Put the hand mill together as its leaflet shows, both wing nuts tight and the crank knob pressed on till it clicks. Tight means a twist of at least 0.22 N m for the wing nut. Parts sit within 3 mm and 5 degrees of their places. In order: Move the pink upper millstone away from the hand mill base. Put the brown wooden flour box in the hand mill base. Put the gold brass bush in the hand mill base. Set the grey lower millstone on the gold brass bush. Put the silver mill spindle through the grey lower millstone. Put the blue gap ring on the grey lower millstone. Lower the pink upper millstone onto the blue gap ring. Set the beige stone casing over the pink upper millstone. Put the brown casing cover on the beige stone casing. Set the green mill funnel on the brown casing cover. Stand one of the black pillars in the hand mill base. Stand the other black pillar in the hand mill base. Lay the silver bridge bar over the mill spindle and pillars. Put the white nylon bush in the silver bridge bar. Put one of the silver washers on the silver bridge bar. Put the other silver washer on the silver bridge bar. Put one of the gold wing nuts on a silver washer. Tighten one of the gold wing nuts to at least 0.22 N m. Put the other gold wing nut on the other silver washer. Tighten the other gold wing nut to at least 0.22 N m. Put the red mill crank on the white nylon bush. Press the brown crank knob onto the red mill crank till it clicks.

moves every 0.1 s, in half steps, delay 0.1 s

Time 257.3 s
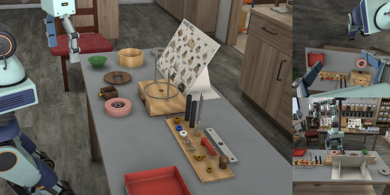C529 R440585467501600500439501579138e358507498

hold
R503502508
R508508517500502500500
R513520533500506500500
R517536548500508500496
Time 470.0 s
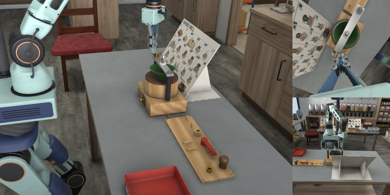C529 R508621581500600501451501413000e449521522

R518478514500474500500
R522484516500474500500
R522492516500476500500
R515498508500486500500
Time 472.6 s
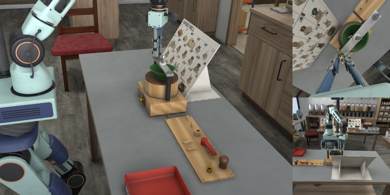C529 R513626584500600500458500409017e455526524

R500500502500598498500
R500500502500600498500
R500500502500600500500
R500500504502598500500
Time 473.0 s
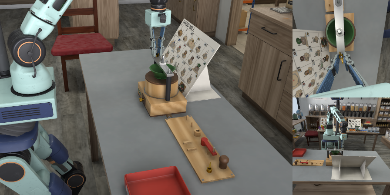C529 R513626583500600500408500461017e452525528

R500500504500598500500
R500500504500598500500
R502500502500598498500
R502500502502600498500
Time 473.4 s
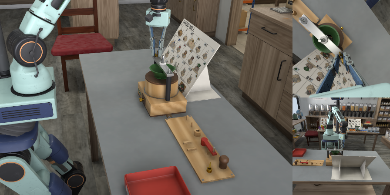C529 R513626582500600500406500533017e449525532

R502500504502598498500
R502500504500598500500e482502524
R502500504500598500500
R502500504500600498500
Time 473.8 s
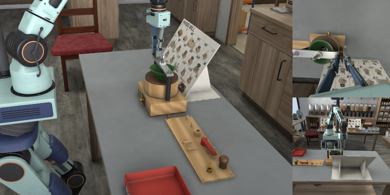C529 R512626582500600499452501588017e446525536

R502500502500594498500
R500500502502576500500
R498500502500556500500
R498500502500546500500
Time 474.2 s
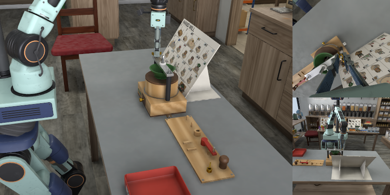C529 R512626582500600500512500599017e443525539

R498500504500542500500
R498500504500542500500
R498500504500544500500
R498500504502544500500
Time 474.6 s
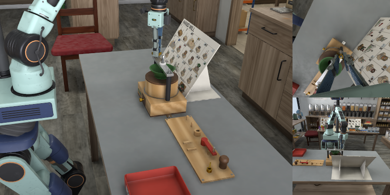C529 R511626582500600499543501590017e442526541

R498500504502542500500
R498500504500532500500
R498500504500522500500
R498500504502516500500
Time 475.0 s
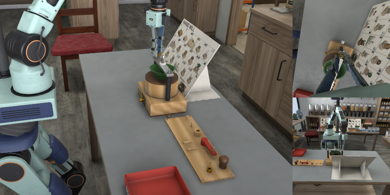C529 R511626582500600498564501577018e441526543

R500500500500498500500
hold
hold
hold
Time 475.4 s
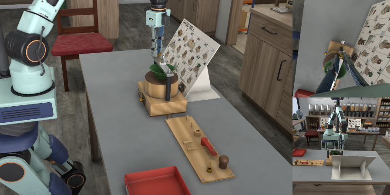C529 R511626582500600498564501577017e441526543

hold
R500500500500500500517
hold
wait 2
R500496500
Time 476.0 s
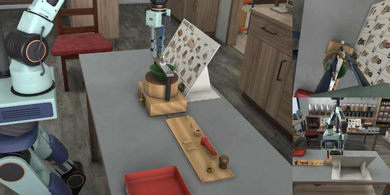C529 R511626582500600498564501577034e441526543

R502480498
R503460492500502500500
R511448469500506500500
R518448444500512500494
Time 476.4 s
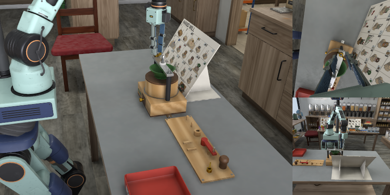C529 R511621582500600498565501576034e440525542

R528456419500518500500
R530468402500520500500
R531484396500522500500
R533496394500524500500
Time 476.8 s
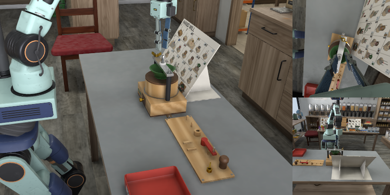C529 R516612566500600499573501568028e439520534

R533508392500524502500
R533514394500522500500
R533524394498522500500
R533530396498522500500
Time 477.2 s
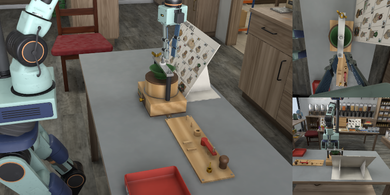C529 R523613543500600500584501554028e442519527

R530534400500522500500
R528534401500522500500
R528536401500522498500
R530540402500522498500
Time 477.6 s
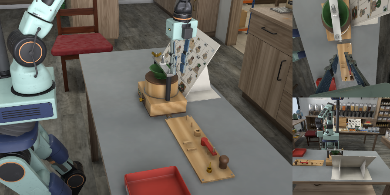C529 R530620521499600500592501540028e449521522

R530542404498522500500
R531540408498520500500
R532544406500520498500
R534546404500520498500
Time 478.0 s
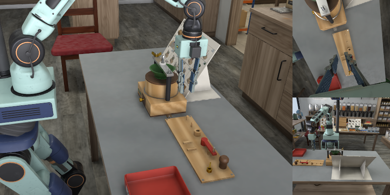C529 R536629500499600499597502524028e459527516

R534546404500520498500
R532548406500520498500
R530550406500522498500
R530552406498520498500
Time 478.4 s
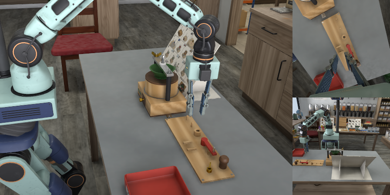C529 R544639479499600500600501509028e470536508

R532554406498520498500e546562457
R531554408500520498500
R528554419500518498500
R523552435500514498500
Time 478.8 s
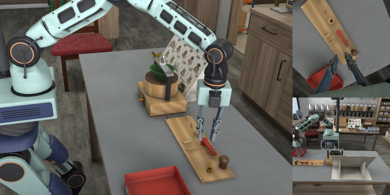C529 R550651459499600500600501493028e480549497

R514546462500508498500
R506536483
R502522496
R500512500
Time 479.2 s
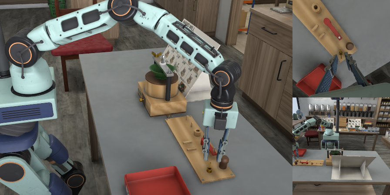C529 R554661449499600500599501486028e485560490

hold
hold
hold
hold
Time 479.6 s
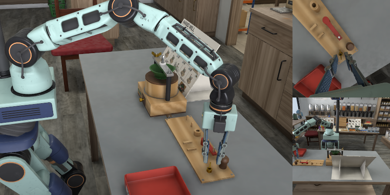C529 R554662449500600500599500487028e485560490

R498508500500508500500
R498518500500514500500
R498526500500516500500
R498530498500516500500
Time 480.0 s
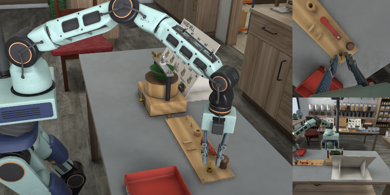C529 R553665449500600500598500480028e485561490

R498534498500510500500
R500532498
R500520500
hold
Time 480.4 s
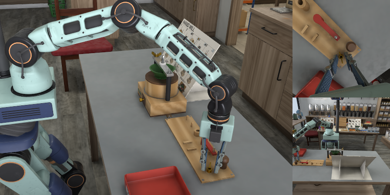C529 R553671449499600500597501474028e486564490

R500500500
R500500500500500500472
hold
hold
hold
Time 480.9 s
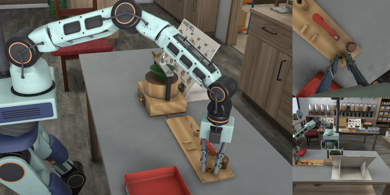C529 R553672449499600500597501474021e487565490

hold
hold
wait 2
R497480506500498500500
R494458515500494500500
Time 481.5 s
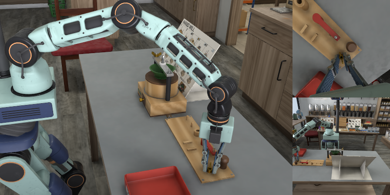C529 R553672449499600500597501474017e487565490

R488444535498484500500
R482442554498476500500
R479438573500470500500
R476438581500466502500
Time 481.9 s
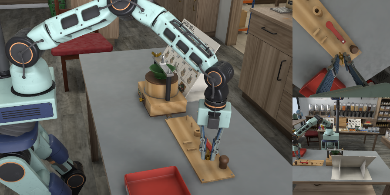C529 R550661456500600499599499485017e483554496

R472442581500464504500
R470446582500464502500
R470450580500464502500
R474454579500466502500
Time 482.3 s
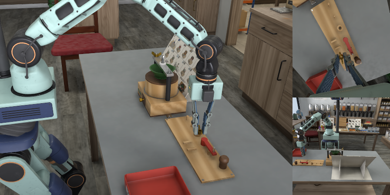C529 R545648473501600499599500511017e474540505

R478456579502466502500
R476456579502464502500
R474454579500464502500
R472452581500464502500e457468531
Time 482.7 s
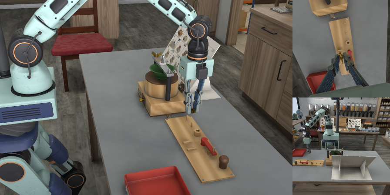C529 R539639490500600500593500537017e464531511

R474454581500464502500
R474456579500466500500
R474456579500466500500
R470456578500466502500
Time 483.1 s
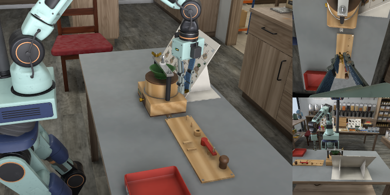C529 R533628508501600499580500560017e455524517

R470458582500464502500
R472462581500464502500
R476468579500466500500
R480472575502468500500
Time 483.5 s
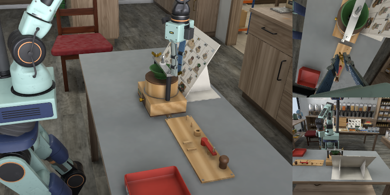C529 R527619525500600499561501579017e447519520

R480486562502472502500
R483500548500480502500
R491518531500488500500
R497526514500494500500
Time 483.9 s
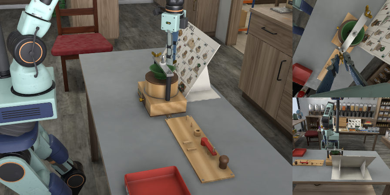C529 R523616538500600499543501590017e443518522

R500522504
R500512500
hold
hold
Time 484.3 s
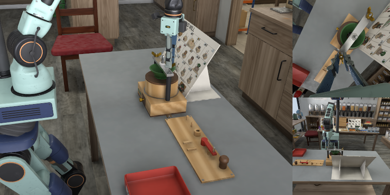C529 R523620540500600499541501591017e444519524

hold
R500502500
R500504500
R500506500
R500506500
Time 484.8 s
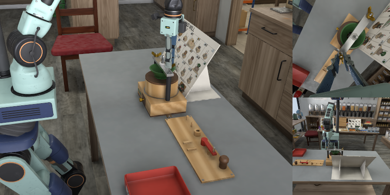C529 R523621540500600499541501591017e445519524

R500506500
R498506500
R498504500
R500504500
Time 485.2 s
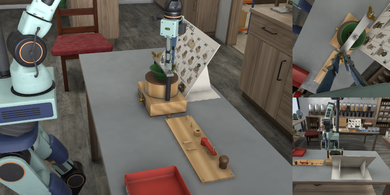C529 R523622540500600499541501591017e445519524

R500504500
R500506500
R500506500
R500506500
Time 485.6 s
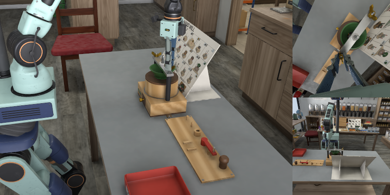C529 R523623540500600499541501591017e445519524

hold
R502504500
R500504500
R500506500
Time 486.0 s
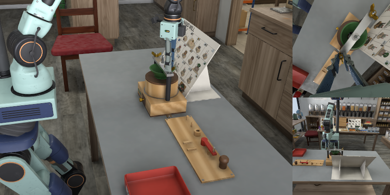C529 R523624540500600499541501591017e446520524

R500504500
R500500500
hold
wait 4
R500500500500544500500
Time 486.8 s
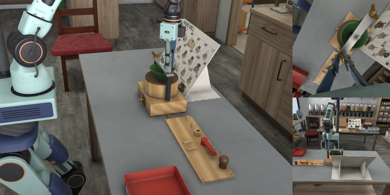C529 R523625540500600499541501591017e446520524

R500500500500590500500
R502500500500606500500
R500500500500608500500
R500500500500608498500
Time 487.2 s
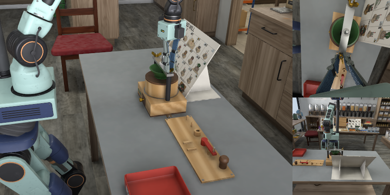C529 R522625541500600499581501558017e445520527

R500500500500602500515
R500500500500564500500
hold
hold
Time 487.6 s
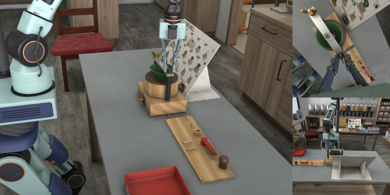C529 R523625541499600500600501494024e444522532

hold
R500492500500500500500
R500482500
R500474500
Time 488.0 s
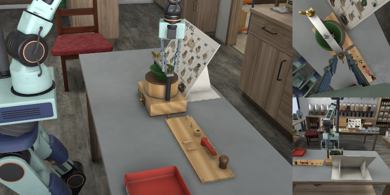C529 R523624541500600500600500493032e443521532

R502474500500500500468
R508480499
R518488498
R528498497
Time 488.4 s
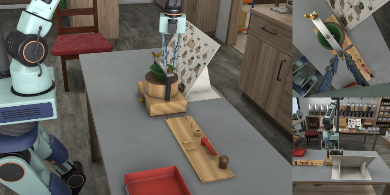C529 R523619541500600500600500493020e442520531

R530506497
R520516500
R506522499
R498520500
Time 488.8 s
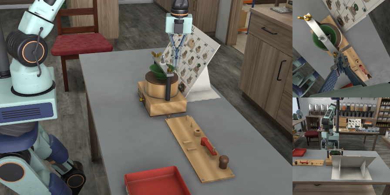C529 R529620541499600500600501493000e447524532

R498514500
R498508500
hold
hold
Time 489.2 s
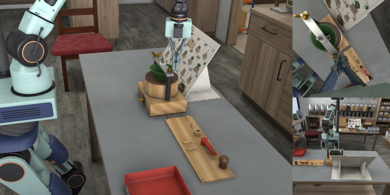C529 R528624541499600500600501493000e448524532

hold
R498500484500488500500
R495500470500478500500
R483500472500474500500
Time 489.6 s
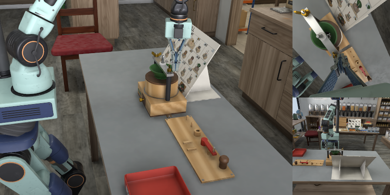C529 R528624539500600500600500499000e448524531

R468502483500474500500
R461502492500474500500
R457502494498474500500
R467500508498474500500
